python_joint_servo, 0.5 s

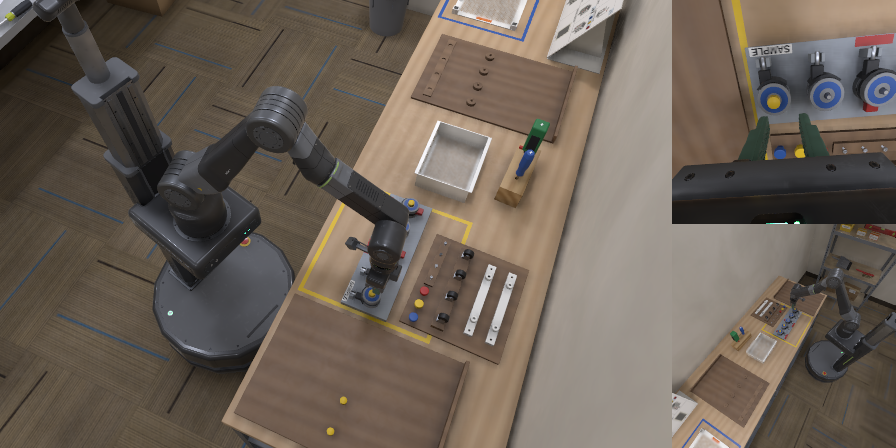R joints -22 47 79 0 54 6, 589 144 893, 0 0 -100, -27 96 0, 35. Torso joints 455. Base. Camera 865 -378 2189, -32 39 -86, 77 64 0
arm.servo_j([-0.383, 0.815, 1.374, 0.005, 0.950, 0.105])
arm.gripper.move(0.035)
torso.move(0.455)
base.move(0.000, 0.000, 0.000)

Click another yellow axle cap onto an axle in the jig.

arm.servo_j([-0.163, 0.860, 1.294, 0.000, 0.986, -0.111])
